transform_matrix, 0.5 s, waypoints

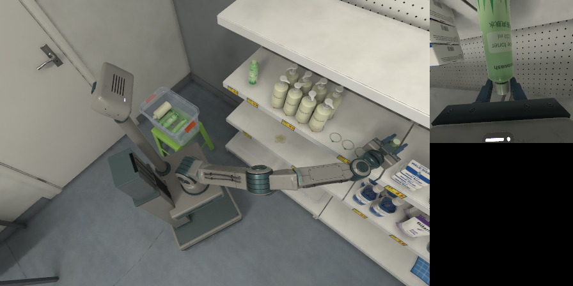R 834 -353 1056, 99 9 -5, -9 100 2, 39. Base. Camera 83 -446 1890, 13 45 -88, 90 -43 -9
matrix: -0.052 -0.092 0.994 0.834 0.011 0.996 0.092 -0.353 -0.999 0.016 -0.051 1.056; gripper: 0.039
base: 0.000 0.000 0.000

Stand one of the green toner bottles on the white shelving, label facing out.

matrix: -0.093 0.456 0.885 0.833 0.053 0.890 -0.453 -0.357 -0.994 0.005 -0.106 1.057
